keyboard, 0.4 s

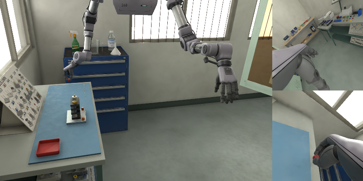R -530 648 1640, 0 100 1, -96 0 27, 10, tips 15 35 124, 22 60 125, 5 60 125, -12 42 57, -27 39 52. L 421 434 937, 0 100 0, 0 0 100, 96, tips 15 12 123, 26 -105 124, 5 -106 125, -16 -106 122, -40 -102 103. Base. Camera 703, 1 41 91, 100 -3 0

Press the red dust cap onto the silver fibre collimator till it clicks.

R> d32 r29 s86 e1 x10 thumb 1 6 -3 index 0 -3 0 middle 0 -3 -1 little 0 1 -1
